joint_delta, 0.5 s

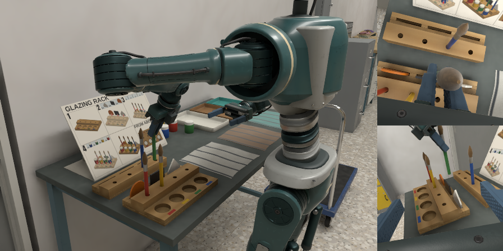R joints 1 62 -42 115 155 -34 63, 330 -112 197, 25 96 -9, 97 -25 0, 110. L joints 89 49 -109 130 45 -74 -88, 427 169 210, 50 1 -87, 2 -100 0, 12. Torso joints 508. Base. Camera -287 925 614, 56 -75 -35, -80 -60 -1

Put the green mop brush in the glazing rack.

R502507502510502505506500 L451445460572414428625489 T493 B500500500
